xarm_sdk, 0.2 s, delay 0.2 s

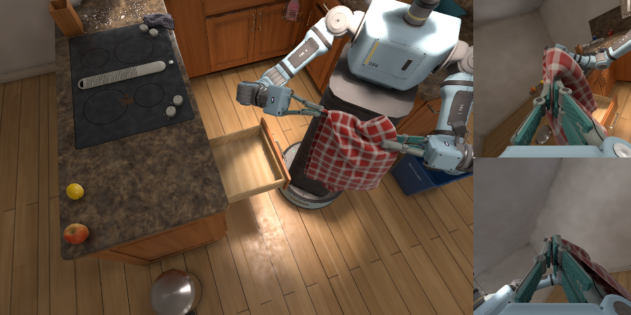R 458 -158 1410, 12 94 33, 72 15 -68, 2. L 450 44 1382, 15 -98 -14, -90 -7 -43, 3. Camera 923 -159 1970, -39 -20 -90, -45 89 0
right.set_servo_cartesian([458.2, -158.2, 1410.1, -63.9, -41.0, -25.3])
right.set_gripper_position(12)
left.set_servo_cartesian([450.2, 43.8, 1382.4, -108.6, -63.1, -154.8])
left.set_gripper_position(23)

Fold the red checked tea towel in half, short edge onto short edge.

right.set_servo_cartesian([506.0, -160.6, 1390.6, -63.1, -40.9, -24.6])
right.set_gripper_position(0)
left.set_servo_cartesian([498.7, 42.6, 1364.1, -108.4, -63.7, -156.5])
left.set_gripper_position(0)
